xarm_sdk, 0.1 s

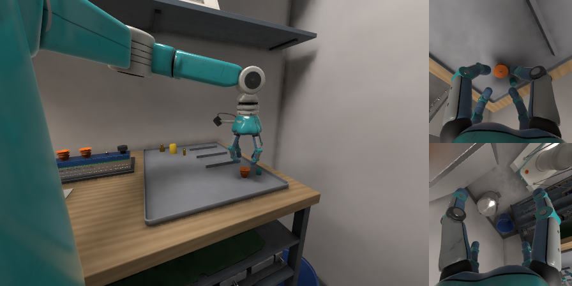R 448 -181 1043, 0 0 -100, 0 100 0, 126, tips 0 -73 123, 72 0 123, 0 72 123, -72 0 123. L 503 362 949, 1 0 -100, 20 98 0, 48, tips 0 31 123, 30 0 123, 0 -31 123, -31 0 123. Base. Head 50 15. Camera 137 72 1117, 62 74 -26, 77 -64 0
right.set_servo_cartesian([447.8, -180.6, 1043.5, 180.0, -0.1, 180.0])
right.set_gripper_position(850)
right.move_thumb(0.0, -72.6, 123.2)
right.move_index(72.4, 0.0, 123.3)
right.move_middle(0.0, 72.4, 123.3)
right.move_ring(-72.4, 0.0, 123.3)
left.set_servo_cartesian([503.0, 362.3, 948.6, -179.9, 0.4, 168.4])
left.set_gripper_position(326)
left.move_thumb(0.0, 30.8, 122.7)
left.move_index(30.5, 0.0, 122.7)
left.move_middle(0.0, -30.9, 123.3)
left.move_ring(-30.6, 0.0, 123.0)
base.move(0.0, 0.0, 0.0)
head.move(49.9, 15.0)

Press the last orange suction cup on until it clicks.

right.set_servo_cartesian([447.8, -180.5, 1043.3, 180.0, -0.2, 180.0])
right.move_thumb(0.0, -72.5, 123.2)
right.move_index(72.3, 0.0, 123.3)
right.move_middle(0.0, 72.3, 123.3)
left.set_servo_cartesian([503.4, 362.4, 948.4, -179.9, 0.3, 168.9])
left.move_thumb(0.0, 30.9, 122.7)
left.move_index(30.6, 0.0, 122.7)
left.move_middle(0.0, -30.5, 123.2)
left.move_ring(-30.6, 0.0, 122.9)
